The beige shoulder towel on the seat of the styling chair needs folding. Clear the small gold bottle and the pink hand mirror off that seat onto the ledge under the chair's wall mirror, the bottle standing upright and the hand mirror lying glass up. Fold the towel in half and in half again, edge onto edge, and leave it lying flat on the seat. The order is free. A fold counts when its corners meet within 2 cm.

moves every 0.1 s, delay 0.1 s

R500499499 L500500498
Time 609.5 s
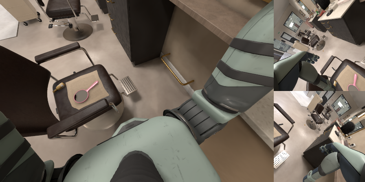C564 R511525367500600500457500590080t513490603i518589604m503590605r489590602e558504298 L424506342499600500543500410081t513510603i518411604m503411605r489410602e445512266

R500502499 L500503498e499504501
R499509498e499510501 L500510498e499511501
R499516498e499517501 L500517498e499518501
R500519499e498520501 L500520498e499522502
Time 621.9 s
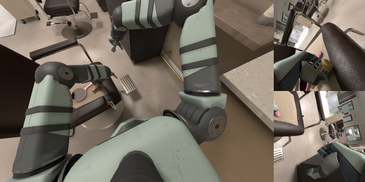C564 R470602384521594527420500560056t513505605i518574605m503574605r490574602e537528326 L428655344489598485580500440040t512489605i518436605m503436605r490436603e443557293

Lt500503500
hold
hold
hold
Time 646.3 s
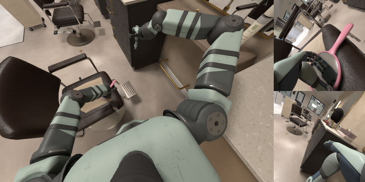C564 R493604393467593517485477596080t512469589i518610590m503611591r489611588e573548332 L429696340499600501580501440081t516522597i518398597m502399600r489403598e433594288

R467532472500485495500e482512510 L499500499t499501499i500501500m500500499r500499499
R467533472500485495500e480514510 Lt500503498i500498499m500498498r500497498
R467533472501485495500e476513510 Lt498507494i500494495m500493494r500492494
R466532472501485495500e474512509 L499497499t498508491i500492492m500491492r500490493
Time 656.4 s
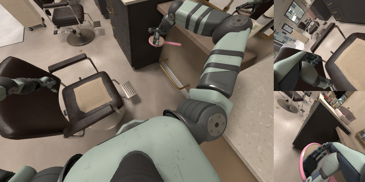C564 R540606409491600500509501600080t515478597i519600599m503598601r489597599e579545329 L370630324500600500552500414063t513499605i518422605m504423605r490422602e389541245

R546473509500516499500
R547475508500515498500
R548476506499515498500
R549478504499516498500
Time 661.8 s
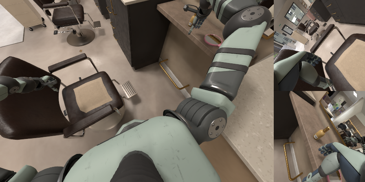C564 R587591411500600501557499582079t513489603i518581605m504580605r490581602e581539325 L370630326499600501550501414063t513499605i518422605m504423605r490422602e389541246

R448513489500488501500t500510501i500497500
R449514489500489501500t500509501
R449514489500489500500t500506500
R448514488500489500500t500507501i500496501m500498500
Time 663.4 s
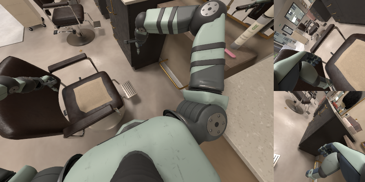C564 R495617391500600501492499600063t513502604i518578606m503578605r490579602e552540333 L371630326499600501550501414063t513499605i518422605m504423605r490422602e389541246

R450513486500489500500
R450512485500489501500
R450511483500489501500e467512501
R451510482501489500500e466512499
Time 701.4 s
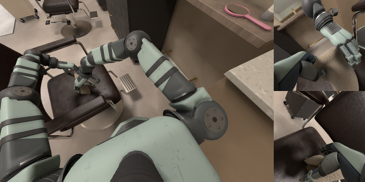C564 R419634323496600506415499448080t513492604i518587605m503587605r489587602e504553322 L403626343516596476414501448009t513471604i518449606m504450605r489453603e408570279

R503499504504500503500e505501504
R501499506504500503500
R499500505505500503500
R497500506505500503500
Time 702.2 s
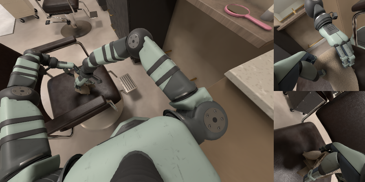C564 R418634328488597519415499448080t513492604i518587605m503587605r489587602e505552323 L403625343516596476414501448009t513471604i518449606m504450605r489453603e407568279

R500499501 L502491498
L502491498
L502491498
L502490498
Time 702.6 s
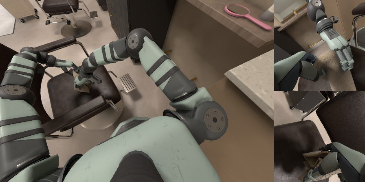C564 R417634329487597520415499448080t513492604i518587605m503587605r489587602e505552323 L403622343516596476415501448009t513471604i518449606m504450605r489453603e407565278

R501500500 L502491498
hold
L502497499
hold
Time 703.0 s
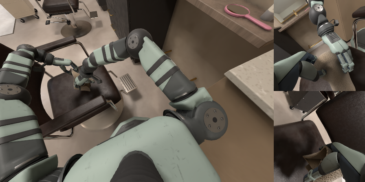C564 R417634329487597520415499448080t513492604i518587605m503587605r489587602e505552323 L403619343516596476415501448009t513471604i518449606m504450605r489453603e406564278

hold
hold
hold
L502499498
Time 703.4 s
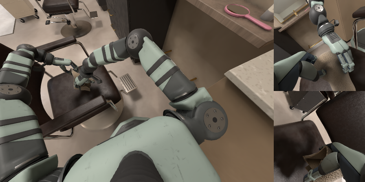C564 R417634329487597520415499448080t513492604i518587605m503587605r489587602e505552323 L403619343516596476415501448009t513471604i518449606m504450605r489453603e407564278

hold
hold
hold
hold
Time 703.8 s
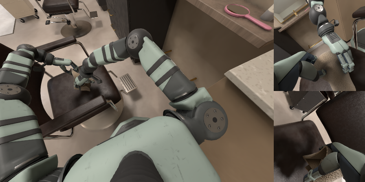C564 R417634329487597520415499448080t513492604i518587605m503587605r489587602e505552323 L403619343516596476414501448009t513471604i518449606m504450605r489453603e406564278

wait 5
R502494499
R502489500
R502487500
R502487500
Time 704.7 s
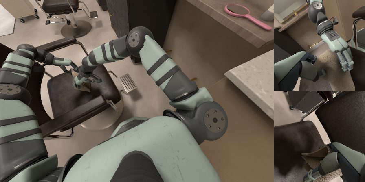C564 R417631329487597520415499448080t513492604i518587605m503587605r489587602e506550323 L403619343516596476414501448009t513471604i518449606m504450605r489453603e406564278

R501487500
R501488500 L502499498
R502487500
R502488500
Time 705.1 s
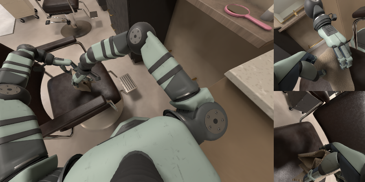C564 R418625329487597520415499448080t513492604i518587605m503587605r489587602e507546322 L403619343516596476415501448009t513471604i518449606m504450605r489453603e406563278

R502492500
R501497500
hold
hold
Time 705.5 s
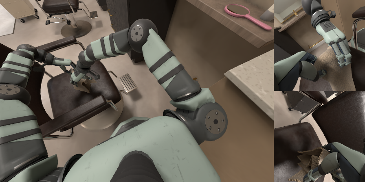C564 R418624329487597520415499448080t513492604i518587605m503587605r489587602e507545322 L403619343516596476414501448009t513471604i518449606m504450605r489453603e406563278

hold
hold
hold
hold
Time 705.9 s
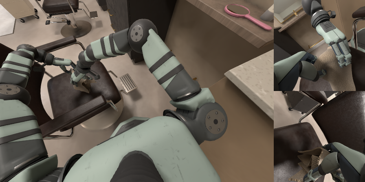C564 R418624329487597520415499448080t513492604i518587605m503587605r489587602e507545322 L403619343516596476414501448009t513471604i518449606m504450605r489453603e406563278

hold
hold
hold
hold
hold
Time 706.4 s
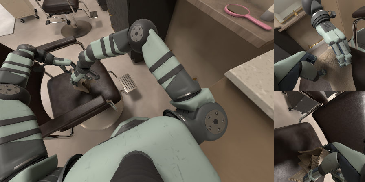C564 R418624329487597520415499448080t513492604i518587605m503587605r489587602e507545322 L403619343516596476414501448009t513471604i518449606m504450605r489453603e406563278

hold
hold
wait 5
R509500495502497501500t500502501i500497501m500499500r500499500 L506499501
R516501490503495502500t500505501i500494501m500495500r500495500 L510499503
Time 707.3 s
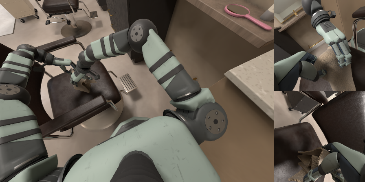C564 R418624329486597520415499448080t513492604i518587605m503587605r489587602e508544323 L403619343516596476415501448009t513471604i518449606m504450605r489453603e406563278

R519502488503494503500t500508500i500491500m500492500r500492500 L512498504
R518502489503494502500t500510500i500490500m500490500r500490500 L512498504
R518504490503494502500t499510499i500491499m500489499r500489500e513497507 L512499504
R519505492504493503500t499510500i500491500m500489500r500489500 L511499504
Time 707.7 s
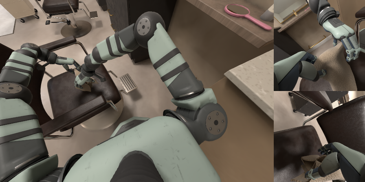C564 R425625325481595524420499440062t513502605i518576606m503577605r489578602e514541325 L408619345516596476414501448009t513471604i518449606m504450605r489453603e408563279

R519508495503492503500t500510500i500490500m500489500r500489500 L511499504
R518510498503491503500t500511500i500490500m500489500r500489500 L512499504
R517512501503491503500t500504500i500498500m500499500r500495500 L512499504
R516513504503491503500t501512498i500494499m500497499r500496500 L511499504
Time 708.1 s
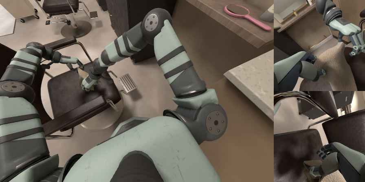C564 R433629323474593526428499431037t513514605i518564606m503564605r489564602e519542328 L412619348516596476414501448009t513471604i518449606m504450605r489453603e410563281

R514514505503490503500t500499500i500497500m500498500 L511499504
R514514506503490503500t500502500m500496500 L511499504
R514514506503491503500t500505499i500497499m500498500 L512499504
R514514506502491503500t500501500i500499500 L511499504
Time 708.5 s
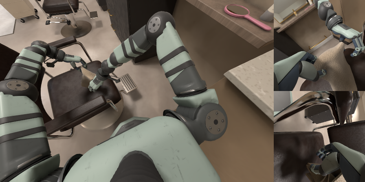C564 R439635326466590525438499421031t513517604i518561605m503561605r489562602e522546331 L416619350516596476414501448009t513471604i518449606m504450605r489453603e412563282

R513514507502491503500i500501500 L511499504
R512513509502493502500 L511499504
R512510509502495501500i500501500 L511499504
R511508509501496501500 L511499504
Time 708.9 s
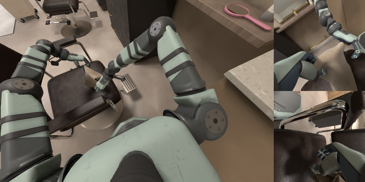C564 R444641329460588524448499415030t513519604i518561605m503561605r489561602e525550333 L420619352516596476414501448009t513471604i518449606m504450605r489453603e415564284

R509507509 L512499504
R508506509 L511499503
R505503506 L507499501
hold
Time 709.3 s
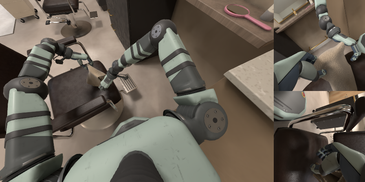C564 R447644333458588523450499413030t513518604i518561605m503561605r489561602e526552334 L425619355516596476414501448009t513471604i518449606m504450605r489453603e417565285

hold
hold
hold
hold
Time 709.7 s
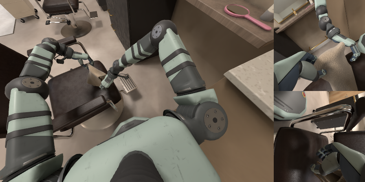C564 R447644333458588523450499413030t513518604i518561605m503561605r489561602e526552334 L425619355516596476414501448009t513471604i518449606m504450605r489453603e417565285

R500499499 L500499498
hold
hold
L501499497
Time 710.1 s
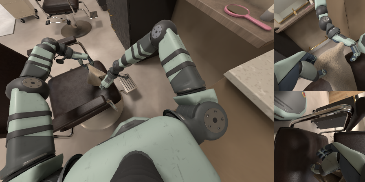C564 R447644333458588523450499413030t513518604i518561605m503561605r489561602e526552334 L424619355516596476415501448009t513471604i518449606m504450605r489453603e417565285

hold
hold
hold
hold
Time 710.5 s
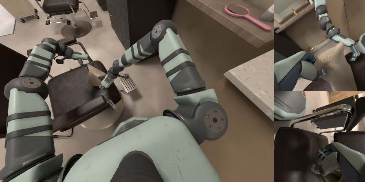C564 R447644333458588523450499413030t513518604i518561605m503561605r489561602e526552334 L424619355516596476414501448009t513471604i518449606m504450605r489453603e417565285

hold
hold
hold
hold
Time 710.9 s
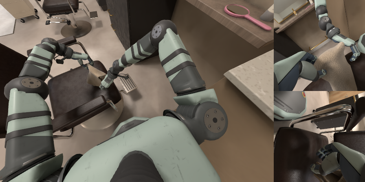C564 R447644333458588523450499413030t513518604i518561605m503561605r489561602e526552334 L424619355516596476414501448009t513471604i518449606m504450605r489453603e417565285

hold
hold
hold
hold
hold
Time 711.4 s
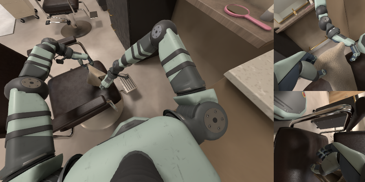C564 R447644333458588523450499413030t513518604i518561605m503561605r489561602e526552334 L424619355516596476414501448009t513471604i518449606m504450605r489453603e417565285

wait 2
R499499500
R494500502
R489500504
R486500505
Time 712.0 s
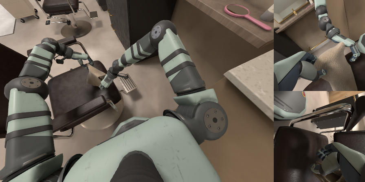C564 R445644334458588523450499413030t513518604i518561605m503561605r489561602e524553334 L424619355516596476414501448009t513471604i518449606m504450605r489453603e417565285

R485500506
R486500506
R486501506
R486500506
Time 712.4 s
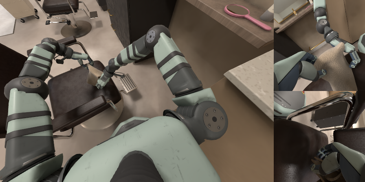C564 R439645337459588523450499413030t513518604i518561605m503561605r489561602e520556333 L424619355516596476414501448009t513471604i518449606m504450605r489453603e417565285

R487500506
R492499503
hold
hold
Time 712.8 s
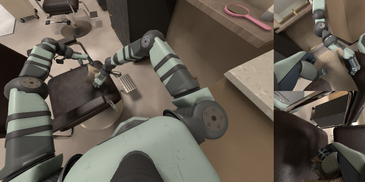C564 R434645339458588523450499413030t513518604i518561605m503561605r489561602e517559332 L425619355516596476414501448009t513471604i518449606m504450605r489453603e417565285

hold
hold
hold
hold
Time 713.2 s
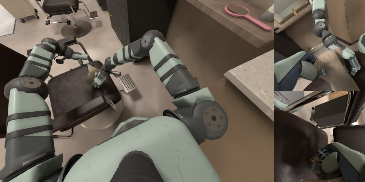C564 R434645339458588523450499413030t513518604i518561605m503561605r489561602e517559332 L424619355516596476414501448009t513471604i518449606m504450605r489453603e417565285

R499500501503500504500
R498500502505500508500
R498500502506500510500e509508505
R497500502506500510500
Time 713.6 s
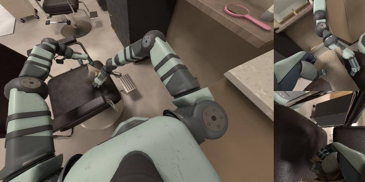C564 R433645340450582528450499413030t513518604i518561605m503561605r489561602e520560333 L425619355516596476414501448009t513471604i518449606m504450605r489453603e417565285

R497500503506500510500
R497500502505500509500
R499500501503500505500
hold
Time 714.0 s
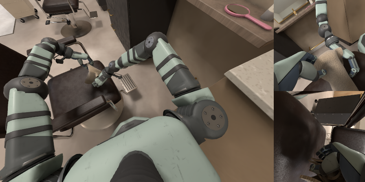C564 R432645341441574533450499413030t513518604i518561605m503561605r489561602e522562334 L424619355516596476414501448009t513471604i518449606m504450605r489453603e417565285

hold
hold
hold
hold
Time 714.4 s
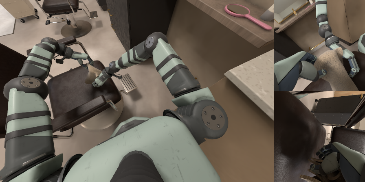C564 R432645341441574533450500413030t513518604i518561605m503561605r489561602e522562334 L424619355516596476414501448009t513471604i518449606m504450605r489453603e417565285

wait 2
R499499499t500497500i500502500m500502500r500502500
R499500498
R499500497t500495500i500505500m500505500r500505500
R499500497t500498500i500502500m500501500r500502500
R499500497t500496500i500504500m500504500r500504500
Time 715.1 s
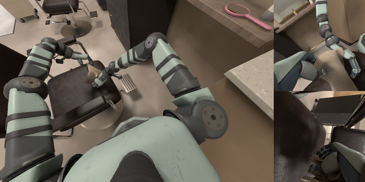C564 R431645340441574533450500413037t513515604i518564605m503564605r489565602e521562334 L424619355516596476414501448009t513471604i518449606m504450605r489453603e417565285

R500500497t500498500i500501500m500501500r500501500
R500500497t500495500i500504500m500505500r500504500
R499500497t500499500i500501500m500501500r500501500
R499500497t500496500i500504500m500504500r500504500
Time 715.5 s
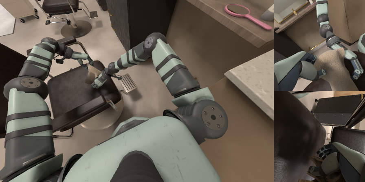C564 R430645339441574533450500413044t512511604i518568605m503568605r489568602e520562334 L424619355516596476414501448009t513471604i518449606m504450605r489453603e417565285

R499500497t500494500i500507500m500506500r500506500
Ri500506500
hold
hold
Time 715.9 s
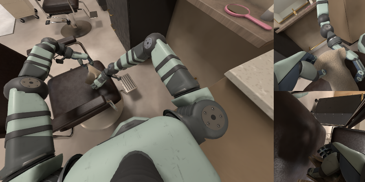C564 R430645338441574533450500413055t512506604i518573605m503573605r489573603e520562334 L424619355516596476414501448009t513471604i518449606m504450605r489453603e417565285

hold
hold
R502496500500493501500
R503494501500486501500
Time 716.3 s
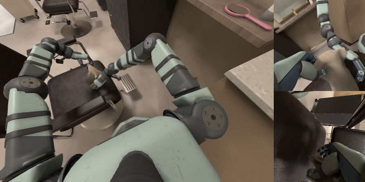C564 R430645338439573531454499411056t512505604i518574605m503574605r489574602e520562334 L424619355516596476414501448009t513471604i518449606m504450605r489453603e417565285

R503493501500484500500
R502494500500484500500
R502496500500490500500
hold
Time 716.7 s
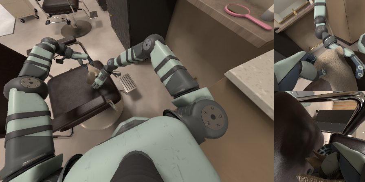C564 R431643339434573518473499404056t512505604i518574605m503574605r489574602e519564334 L424619355516596476414501448009t513471604i518449606m504450605r489453603e417565285

hold
Rt500502500i500498500m500498500r500499500
R500499499t500504500m500499500r500495500
R500499498t501509500i500496500m500498500r500494500
Rt500503500m500498500r500499500
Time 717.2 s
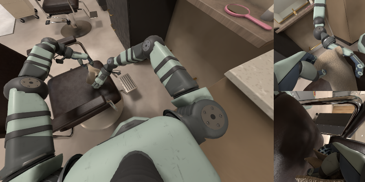C564 R431643338434573518473499404052t512508604i518572605m503573605r489571602e519564333 L424619355516596476414501448009t513471604i518449606m504450605r489453603e417565285

Ri500499500m500499500r500498500
Rt500506500i500496500m500497500r500496500
Rt500501500i500498500m500499500r500499500
R500499498t500503500i500495500m500496500r500497500
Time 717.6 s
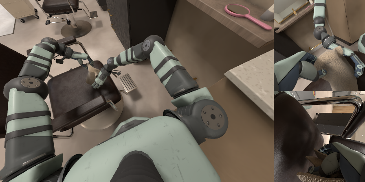C564 R431643338434573518473499404043t513514604i518568605m503570605r489567603e519564333 L424619355516596476414501448009t513471604i518449606m504450605r489453603e417565285

Rm500495500
hold
Rt500504500i500498500m500499500r500496500
Rt500511498i500494499m500499499r500495500
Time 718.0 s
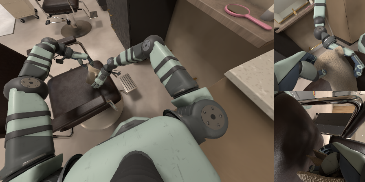C564 R431643338434573518473499404038t513515604i518565605m503566605r489565603e519564333 L424619355516596476414501448009t513471604i518449606m504450605r489453603e417565285

Rt501517496i500491498m500497499
Rt501516496i500491498m500495499r500497500
Ri500493499m500495500r500497500
R500499498t500506499i500495500m500495500r500496500
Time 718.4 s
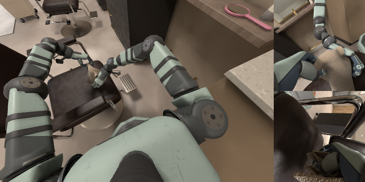C564 R431643338434573518473499404013t514532601i518555603m503562604r489560603e519564333 L424619355516596476414501448009t513471604i518449606m504450605r489453603e417565285

Rt500504500i500496500m500496500r500496500
R500499498t500504500i500496500m500496500r500496500
Rt500505499i500495499m500496500r500496500
R501500498t500505499i500495499m500496500r500496500
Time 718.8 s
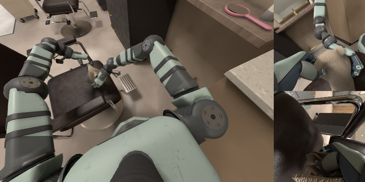C564 R431643337434573518473499404007t514534601i518552604m503557604r489555603e519564333 L424619355516596476414501448009t513471604i518449606m504450605r489453603e417565285

Rt500506498i500494498m500496499r500496500
R500499498t500506498i499493498
Rt500506498r500498499
R500499498m500498500
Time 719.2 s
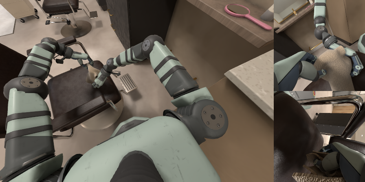C564 R430643337434573518473499404005t514535601i517551604m503554604r489551602e519564333 L424619355516596476414501448009t513471604i518449606m504450605r489453603e417565285

Rt500507498r500499500
Ri500492498m500497500r500499500
Rt500507497r500498500
Rt500508497
Ri500491497m500497499r500498500
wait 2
Rt500509497
hold
Rm501497499r500499500
Ri500490497
R501498499500500499500 L502499499
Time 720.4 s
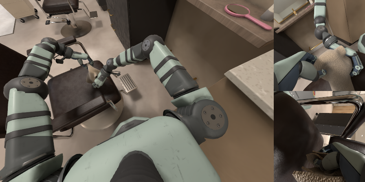C564 R430643337434573518473499404004t514536602i518551605m504552604r489548602e519564333 L424619355516596476414501448009t513471604i518449606m504450605r489453603e417565285

R502495499499503497500t500509496r500499500 L505499501501500501500
R504492498497507494500t500510496i499490497m500497499 L510499502502500502500
R505490498496509492500 L512499503503500502500
R505491499496509492500m500496499 L511499503504500502500
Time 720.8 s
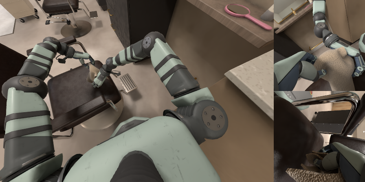C564 R432640336442579520465498406004t514535602i518551605m504552604r489547602e519559333 L427619356514597478414501448009t513471604i518449606m504450605r489453603e417562285

R505491499496509492500r500499500 L511500504504500502500
R505491499496509492500 L511499504504500502500
R505490498495509492500t500511496 L512500504504500502500
R504490499496508493500i499490497r500499500 L511500505504499502500
